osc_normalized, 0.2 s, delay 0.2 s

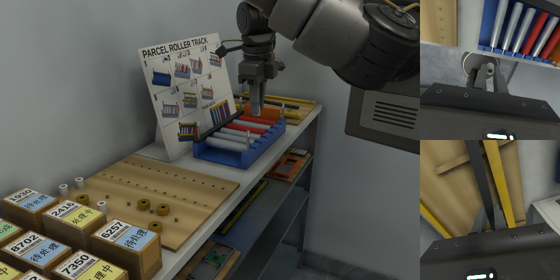R 647 -217 873, 1 0 -100, -18 98 0, 17. L 366 154 985, 3 -10 -99, 29 -95 10, 16. Camera -162 825 1247, 66 -64 -38, -70 -72 0

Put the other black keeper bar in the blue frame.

[-0.157, 0.172, 0.144, 0.003, 0.012, -0.361, 0.84, 0.000, 0.000, 0.000, 0.000, 0.000, 0.000, 0.85]
